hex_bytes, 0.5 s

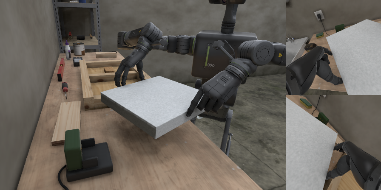R -35 275 729, 1 100 -4, -81 -2 -59, 95, tips 12 -9 123, 21 97 126, 4 106 125, -13 107 122, -28 104 102. L 189 275 517, -22 95 24, 76 1 64, 65, tips 16 8 123, 15 -100 125, 6 -44 74, -10 -40 67, -21 -39 60. Camera 426, 1 41 91, 100 -3 0

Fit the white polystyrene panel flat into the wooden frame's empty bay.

23866577F7C080692701E8037F7800800800800800800800800800800800800800D578769997B395293553680080080080882480E800800800800800800800800800
